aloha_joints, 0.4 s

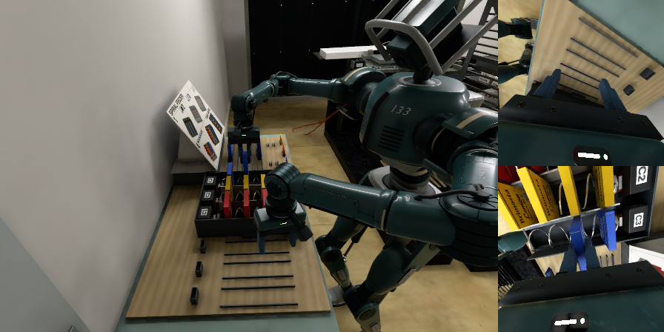R joints 89 46 -86 96 -88 89 -27, 493 -201 170, 2 9 -100, 98 -22 0, 15. L joints 99 42 -103 95 -83 79 144, 497 186 148, 3 -6 -100, 100 4 3, 72. Torso joints 425. Base. Camera 640 605 678, -16 -82 -55, -97 22 -5
[1.725, 0.728, -1.797, 1.656, -1.452, 1.377, 2.515, 0.66, 1.559, 0.797, -1.502, 1.670, -1.529, 1.546, -0.479, 0.14, 0.425, 0.000, 0.000, 0.000]

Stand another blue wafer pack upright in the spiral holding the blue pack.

[1.725, 0.728, -1.797, 1.656, -1.452, 1.377, 2.515, 0.65, 1.552, 0.777, -1.522, 1.662, -1.554, 1.557, -0.468, 0.11, 0.425, 0.000, 0.000, 0.000]
